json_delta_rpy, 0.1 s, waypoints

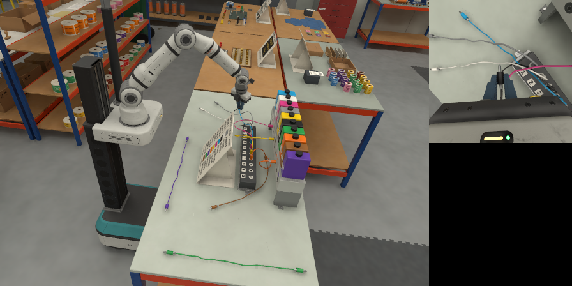R 632 222 179, 6 24 -97, 84 -54 -8, 13. Base. Camera 599 -1275 1066, -5 78 -62, 99 12 7

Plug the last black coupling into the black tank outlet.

{"arm": {"position": {"x": 48.0, "y": -41.6, "z": 14.3}, "rotation": {"roll": -4.4, "pitch": 1.0, "yaw": -24.4}, "grip": 0.00}, "base": {"forward": 0.1, "left": 0.0, "turn_left": 0.0}}
